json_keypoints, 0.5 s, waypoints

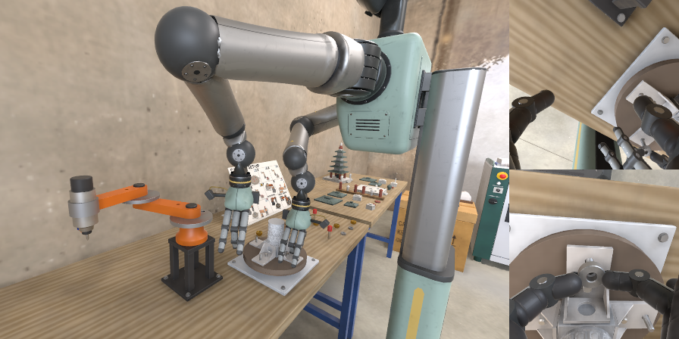R 220 140 83, -2 8 -100, -18 98 8, 16, tips 0 -20 129, 23 86 142, 0 14 131, -23 78 145. L 304 330 180, 0 0 -100, 52 -85 0, 74, tips 0 47 145, 23 -101 131, 0 -45 146, -23 -101 131. Base. Camera -128 801 496, 62 -76 -19, -77 -64 4
{"right": {"points": [222.8, 130.2, 202.2, 223.3, 122.2, 81.1, 217.0, 157.5, 84.1], "thumb": [0.0, -19.6, 128.7], "index": [23.0, 86.2, 141.8], "middle": [0.0, 14.1, 130.9], "ring": [-23.0, 77.5, 145.0]}, "left": {"points": [304.0, 330.4, 299.6, 328.4, 290.5, 179.6, 279.7, 370.4, 179.7], "thumb": [0.0, 46.6, 144.8], "index": [23.0, -100.7, 130.9], "middle": [0.0, -44.7, 146.3], "ring": [-23.0, -100.6, 131.0]}, "base": [0.0, 0.0, 0.000]}

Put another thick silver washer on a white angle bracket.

{"right": {"points": [223.2, 128.5, 190.7, 222.5, 127.9, 70.2, 218.8, 148.6, 72.0], "thumb": [0.0, -16.6, 127.7], "index": [23.0, 89.2, 139.8], "middle": [0.0, 8.1, 127.9]}, "left": {"points": [304.0, 330.6, 299.6, 328.7, 290.1, 179.6, 279.3, 371.0, 179.6], "thumb": [0.0, 47.0, 144.8], "index": [23.0, -103.6, 128.0], "middle": [0.0, -44.1, 146.3], "ring": [-23.0, -102.8, 128.9]}, "base": [0.0, -0.1, 0.000]}
